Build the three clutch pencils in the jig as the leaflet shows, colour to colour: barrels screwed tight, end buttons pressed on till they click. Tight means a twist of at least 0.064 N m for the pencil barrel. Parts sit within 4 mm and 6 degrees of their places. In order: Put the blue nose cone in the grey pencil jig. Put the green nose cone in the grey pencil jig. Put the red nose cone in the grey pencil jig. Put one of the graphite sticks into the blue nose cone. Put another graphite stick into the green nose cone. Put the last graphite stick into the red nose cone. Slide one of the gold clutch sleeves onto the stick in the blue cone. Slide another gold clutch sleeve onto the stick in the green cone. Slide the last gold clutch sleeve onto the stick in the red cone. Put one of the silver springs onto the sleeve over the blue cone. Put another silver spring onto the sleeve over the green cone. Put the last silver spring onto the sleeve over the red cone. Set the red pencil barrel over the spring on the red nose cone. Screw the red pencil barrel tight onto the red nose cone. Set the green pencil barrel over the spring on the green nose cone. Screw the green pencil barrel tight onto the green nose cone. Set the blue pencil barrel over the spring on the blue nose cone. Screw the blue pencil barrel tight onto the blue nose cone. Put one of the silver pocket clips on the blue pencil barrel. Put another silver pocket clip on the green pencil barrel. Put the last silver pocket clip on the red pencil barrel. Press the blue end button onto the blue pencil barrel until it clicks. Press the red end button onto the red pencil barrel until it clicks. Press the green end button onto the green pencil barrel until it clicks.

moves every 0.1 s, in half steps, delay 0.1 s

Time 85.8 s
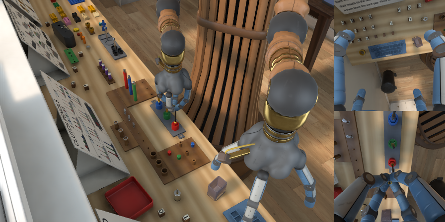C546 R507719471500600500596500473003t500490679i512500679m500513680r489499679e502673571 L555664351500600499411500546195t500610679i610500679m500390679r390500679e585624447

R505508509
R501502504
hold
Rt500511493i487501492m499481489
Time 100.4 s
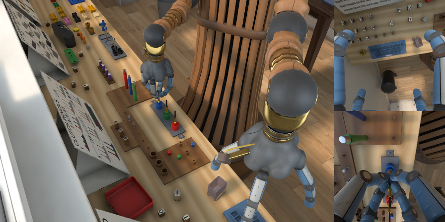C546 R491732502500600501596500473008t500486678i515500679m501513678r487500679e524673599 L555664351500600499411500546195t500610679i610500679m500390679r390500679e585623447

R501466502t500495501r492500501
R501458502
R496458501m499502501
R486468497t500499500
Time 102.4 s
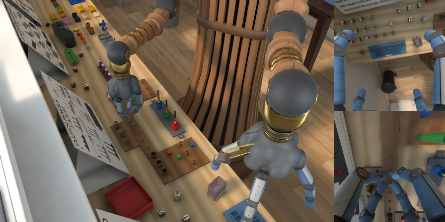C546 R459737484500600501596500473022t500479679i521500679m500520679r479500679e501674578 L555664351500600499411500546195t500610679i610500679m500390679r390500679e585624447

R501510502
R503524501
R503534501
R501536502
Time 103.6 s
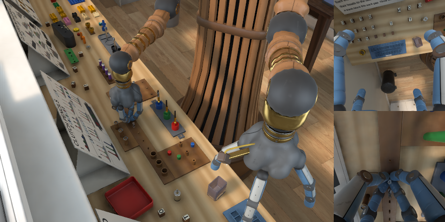C546 R460748484500600501596500473007t500487679i515500679m500513679r486500679e501674579 L555664351500600499411500546195t500610679i610500679m500390679r390500679e585624447

R499482503t500500499i499500500m500499500r505500500
R499468503t500503498i496500498m500496497r503500498
R503458503t500507496i490500494m500489493r508501494
R510456503t500511495i485500491m500484491r513501491
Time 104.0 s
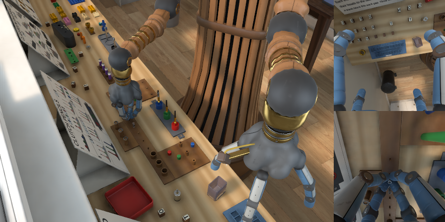C546 R460743484500600501596500473006t500487679i514500680m500512680r489499680e501674579 L555664351500600499411500546195t500610679i610500679m500390679r390500679e585624447

R527452503t500511494i483500490m500483490r514501491
R547450506
R565448508r513500492
R576450510
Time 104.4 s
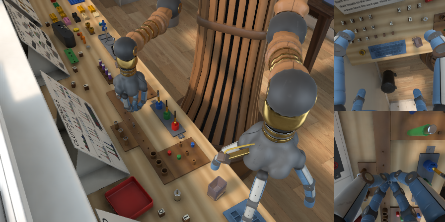C546 R467732484500600500596501473003t500489679i513500679m500511679r490500678e504674580 L555664351500600499411500546195t500610679i610500679m500390679r390500679e585624447

R583456511
R585460509
R582466508
R576472508
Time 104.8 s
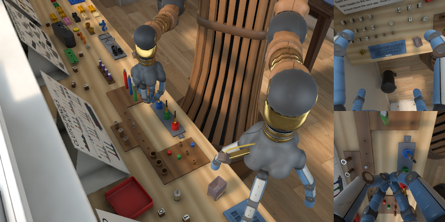C546 R485722486499600500596501473003t500489679i513500679m500511679r490499678e509674584 L555664351500600499411500546195t500610679i610500679m500390679r390500679e585624447

R564480506
R549492505
R531504503
R516510503
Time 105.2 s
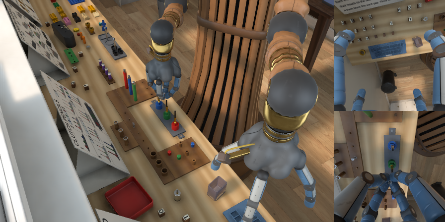C546 R498719487499600501596501473003t500489679i513500679m500511679r490499678e512674586 L555664351500600499411500546195t500610679i610500679m500390679r390500679e585623447

R505508502m501483490r512501493
hold
hold
hold
hold
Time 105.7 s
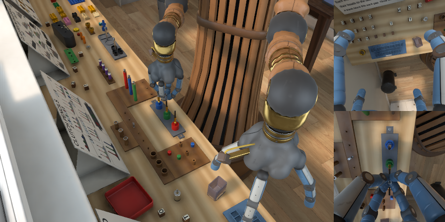C546 R499721487500600501596500473003t500489679i513500679m500511679r490500678e512674587 L555664351500600499411500546195t500610679i610500679m500390679r390500679e585624447

hold
R499498503
hold
R501498502
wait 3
R499502503
R499506503i484499490m501483490r511501494
R499508503
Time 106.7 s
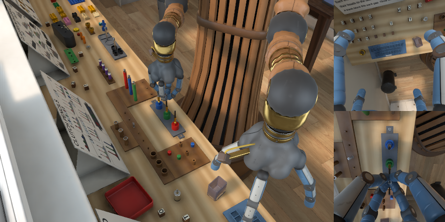C546 R499721487500600501596500473003t500489679i513500679m500511679r490500678e512674587 L555664351500600499411500546195t500610679i610500679m500390679r390500679e585624447

R499506503
R499506503
R499506503
R499508503
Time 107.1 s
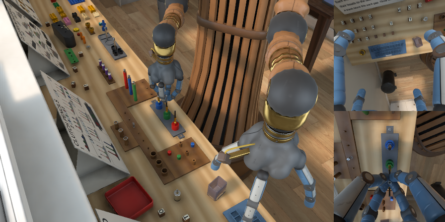C546 R499723487500600501596500473003t500489679i512500679m500511679r489500679e512674587 L555664351500600499411500546195t500610679i610500679m500390679r390500679e585624447

R499508503
R499508503
R499508503
R501510502
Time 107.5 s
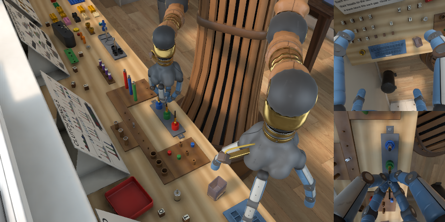C546 R499725487500600501596500473003t500489679i512500679m500511679r489500679e513674587 L555664351500600499411500546195t500610679i610500679m500390679r390500679e585624447

R501510502
R501510502
R499510503
R499510503
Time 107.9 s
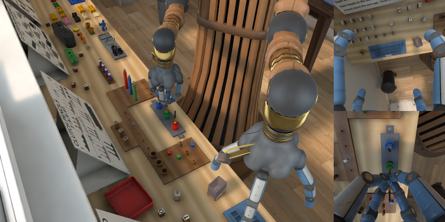C546 R499727487500600501596500473003t500489679i512500679m500511679r489500679e513674588 L555664351500600499411500546195t500610679i610500679m500390679r390500679e585624447

R499510503
R501510502
R501510502
R501508504
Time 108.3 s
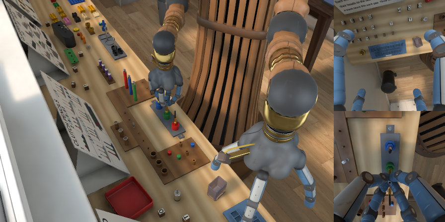C546 R499730487500600501596500473003t500489679i512500679m500511679r489500679e513674588 L555664351500600499411500546195t500610679i610500679m500390679r390500679e585624447

R501506504
Rt501510494i485498491m502482489
R499502503
hold
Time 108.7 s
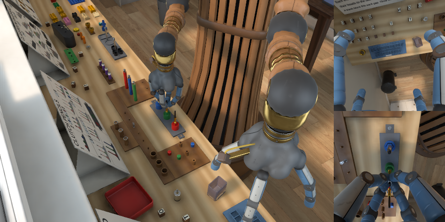C546 R499731487500600501596500473003t500489679i512500679m500511679r489500679e513674588 L555664351500600499411500546195t500610679i610500679m500390679r390500679e585624447

hold
R499502503t501508495i488499493m501487492r508501495
Rt500503499i496500498m500495498r503500499
Rt500499500i501500500m500501500r499500500
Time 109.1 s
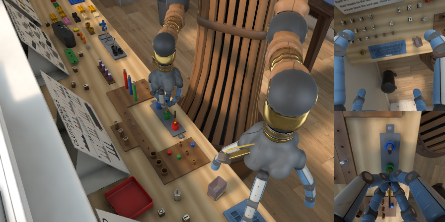C546 R499731487500600501596500473004t500488679i513499679m500512679r489500679e513674588 L555664351500600499411500546195t500610679i610500679m500390679r390500679e585623447

Rt500499500i501500500m500501500r499500500
Rt500498500i502500500m500502500r498500500
R501498502t500498500i502500500m500502500r497500500
R499482503t500494499i506500499m500507499r493500499
R499466503t500493500i507500500m500508500r492500500
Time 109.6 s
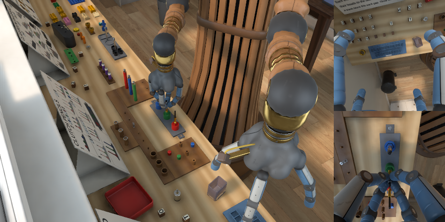C546 R499731487500600501596500473009t500486679i515500679m500514680r487500679e513674588 L555664351500600499411500546195t500610679i610500679m500390679r390500679e585624447

R498460501t500495500i505500500m500506500
R498458501
R486468497
R470484490
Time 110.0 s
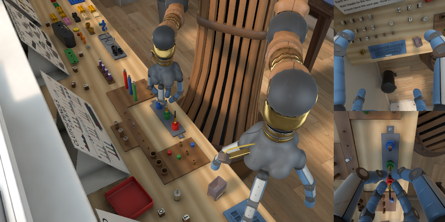C546 R499723487500600501596500473021t500480679i521500679m500520679r479500679e512674587 L555664351500600499411500546195t500610679i610500679m500390679r390500679e585624447

R449504483
R432518479
R419526473
R417534472
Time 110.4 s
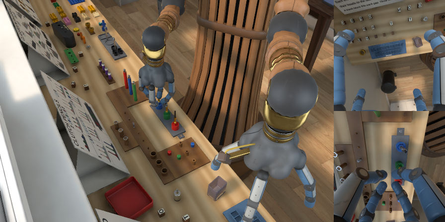C546 R489723483500600501596500473022t500479679i521500679m500521679r479500679e508674582 L555664351500600499411500546195t500610679i610500679m500390679r390500679e585624447

R422536476
R434536478
R449532483
R459526488e470494482
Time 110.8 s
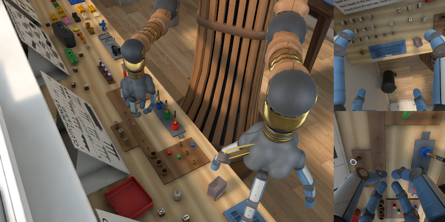C546 R470733476500600502596500473022t500479679i521500679m500521679r479500679e499673574 L555664351500600499411500546195t500610679i610500679m500390679r390500679e585624447

R473518491
R483514496
hold
R499500503
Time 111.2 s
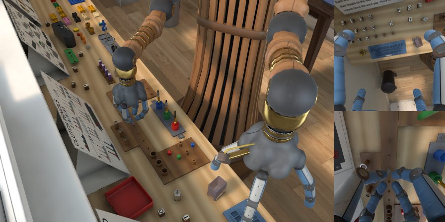C546 R465737474500600501596500473022t500479679i521500679m500521679r479500679e496672573 L555664351500600499411500546195t500610679i610500679m500390679r390500679e585624447

hold
hold
R501514502
R501528502
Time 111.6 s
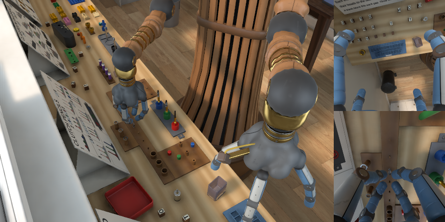C546 R465737474500600501596500473022t500479679i521500679m500521679r479500679e496672573 L555664351500600499411500546195t500610679i610500679m500390679r390500679e585624447

R499534503
R499534503
R501528502
R501518504t500503500i497500500m500496500r503500500
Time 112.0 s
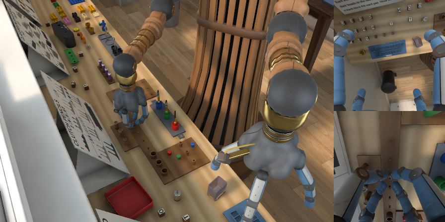C546 R465744474500600501596500473022t500479679i521500679m500521679r479500679e496672573 L555664351500600499411500546195t500610679i610500679m500390679r390500679e585624447

R499508503t500506500i495500500m500494500r505500500
R499504503
Rt500506500i495500500m500494500r505500500
Rt500506500i495500500m500494500r505500500
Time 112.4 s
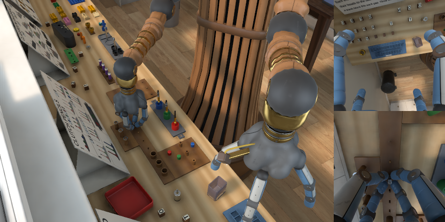C546 R465747474500600501596500473011t500485679i517500679m500516679r483500679e497673573 L555664351500600499411500546195t500610679i610500679m500390679r390500679e585624447

Rt500506500i495500500m500494500r505500500
R501496502t500502500i494500500m500498499r506500500
R501482502t500500499i494500499r506500499
R501468502t500504498i497500498m500494497r503500498
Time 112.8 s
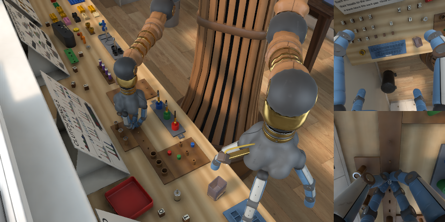C546 R465747474500600501596500473006t500488680i513500680m500514681r487500680e497673573 L555664351500600499411500546195t500610679i610500679m500390679r390500679e585624447

R505460502t500508496i493500495m500488495r508501495
R513458501t500512495i487501492m500483492r513501492
R532452501t500513493i484500490m500480489r516501490
R553448499m500480488
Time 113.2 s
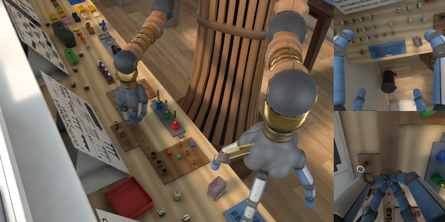C546 R466739474500600501596500473004t500490680i512500679m500513681r488500679e497673573 L555664351500600499411500546195t500610679i610500679m500390679r390500679e585624447

R572446498t500511493
R585448498i485501491
R589452498
R591456498
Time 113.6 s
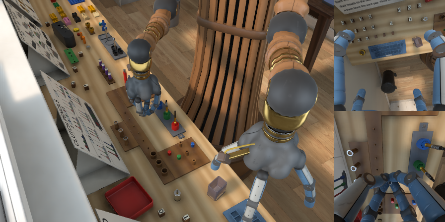C546 R483726474499600500596501473003t500490679i511499679m500513681r489499679e501673574 L555664351500600499411500546195t500610679i610500679m500390679r390500679e585624447

R585464498
R578470498
R565484497
R551496498
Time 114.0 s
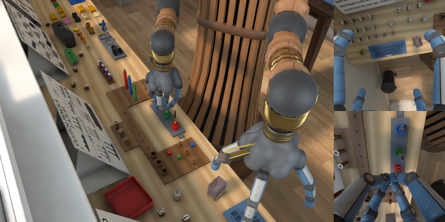C546 R502719473499600501596501473003t500490679i511499679m500513681r489499679e503673573 L555664351500600499411500546195t500610679i610500679m500390679r390500679e585624447

R532506499
R517512500
hold
Rt500511494i486502492m499480488r515502491
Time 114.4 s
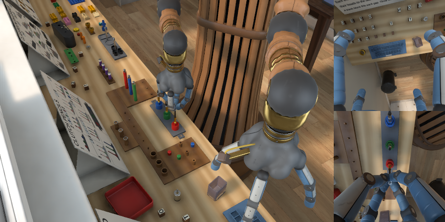C546 R508720472499600501596501473003t500490679i511499679m500513681r489499679e503673572 L555664351500600499411500546195t500610679i610500679m500390679r390500679e585624447

hold
R499500503
hold
R497500503
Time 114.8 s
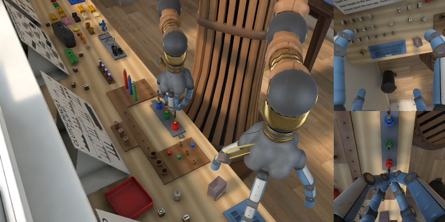C546 R508721472500600501596500473003t500490679i511500679m500513681r489499679e503673573 L555664351500600499411500546195t500610679i610500679m500390679r390500679e585624447

R497502503
R497504503
R497506503
R498506501
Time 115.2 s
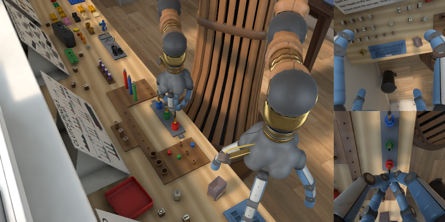C546 R508722472500600501596500473003t500490679i511500679m500513681r489499679e503673573 L555664351500600499411500546195t500610679i610500679m500390679r390500679e585624447

R501506502
R501508502
R499512503
R499498503
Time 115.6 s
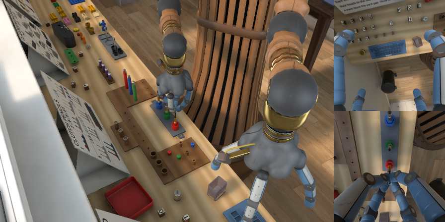C546 R508722472500600501596500473003t500491679i511500679m500513681r489499679e503673573 L555664351500600499411500546195t500610679i610500679m500390679r390500679e585624447

Rt500510494i486502492m500479487r514503492
hold
hold
hold
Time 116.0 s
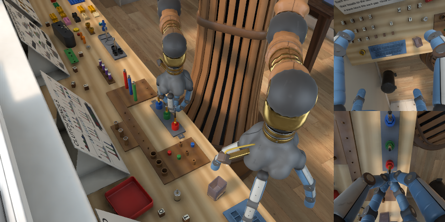C546 R508722472500600501596500473003t500491679i511500679m500513681r489500679e504673573 L555664351500600499411500546195t500610679i610500679m500390679r390500679e585624447

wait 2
R499496503
R499494503
R499494503
Ri486502492m499478487r514503492
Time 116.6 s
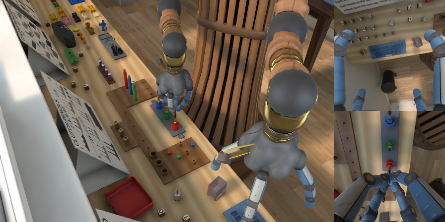C546 R507722472500600501596500473003t500491679i511500679m500513681r489500679e503673573 L555664351500600499411500546195t500610679i610500679m500390679r390500679e585624447

R499500503
R499504503
R499504503
R499506503
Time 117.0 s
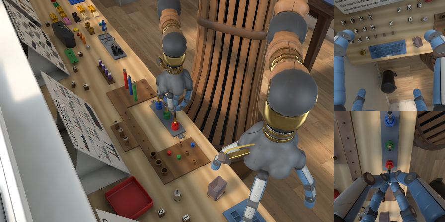C546 R507722472500600501596500473003t500491679i511500679m500513681r489500679e504673573 L555664351500600499411500546195t500610679i610500679m500390679r390500679e585624447

R499508503
R499510503
R499510503t500509495m500477486r514504492
R499510503
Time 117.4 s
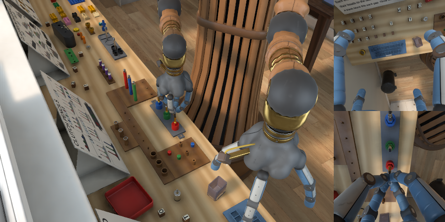C546 R507724472500600501596500473003t500491679i511500679m500513681r489500679e504673573 L555664351500600499411500546195t500610679i610500679m500390679r390500679e585624447

R499510503
R501508502
R501508502
R499510503
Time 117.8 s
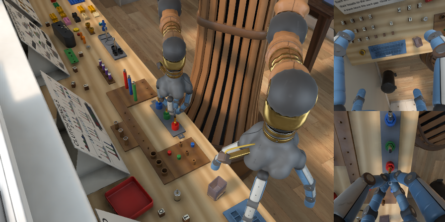C546 R507726472500600501596500473003t500491679i511500679m500513681r489500679e504673574 L555664351500600499411500546195t500610679i610500679m500390679r390500679e585624447

R499510503
R499510503
R499510503
R499510503
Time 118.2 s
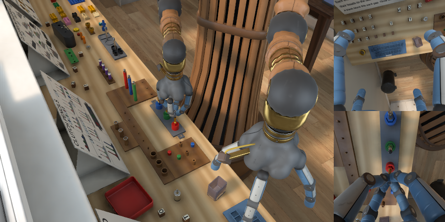C546 R507729472500600501596500473003t500491679i511500679m500513681r489500679e504673574 L555664351500600499411500546195t500610679i610500679m500390679r390500679e585624447

R501508502
R501506504
R500504504
R499502503
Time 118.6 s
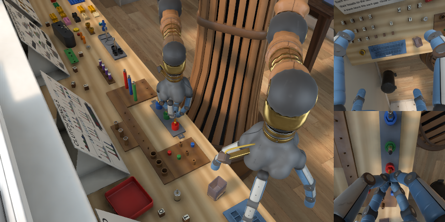C546 R507731472500600501596500473003t500491679i511500679m500513681r489500679e504673574 L555664351500600499411500546195t500610679i610500679m500390679r390500679e585624447

Ri486503492m499476485
hold
hold
R499502503t500504498i493501496m500487493r507502496
